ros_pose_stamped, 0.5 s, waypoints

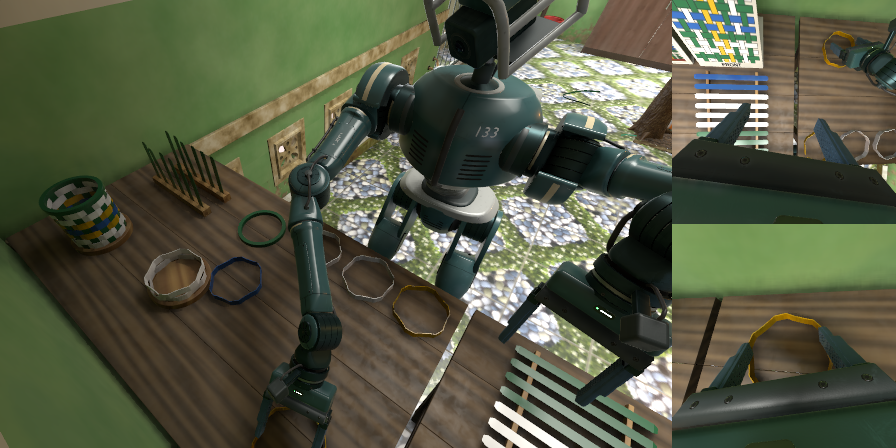R 721 6 54, 70 14 -70, 19 -98 0, 93. L 487 269 319, 38 -10 -92, -25 -97 0, 90. Base. Camera 761 125 732, -57 -37 -74, -56 83 2
right_pose: {position: {x: 0.7212, y: 0.0061, z: 0.0537}, orientation: {x: -0.917, y: -0.089, z: -0.388, w: 0.038}}
right_gripper: {position: 0.0927}
left_pose: {position: {x: 0.4872, y: 0.2685, z: 0.3194}, orientation: {x: 0.972, y: -0.122, z: 0.199, w: 0.024}}
left_gripper: {position: 0.0896}
base: {forward: 0.0000, left: 0.0000, turn_left: 0.000}

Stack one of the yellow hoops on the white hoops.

right_pose: {position: {x: 0.7181, y: 0.0069, z: 0.0201}, orientation: {x: -0.916, y: -0.093, z: -0.388, w: 0.040}}
right_gripper: {position: 0.1067}
left_pose: {position: {x: 0.4873, y: 0.2685, z: 0.3194}, orientation: {x: 0.972, y: -0.122, z: 0.198, w: 0.024}}
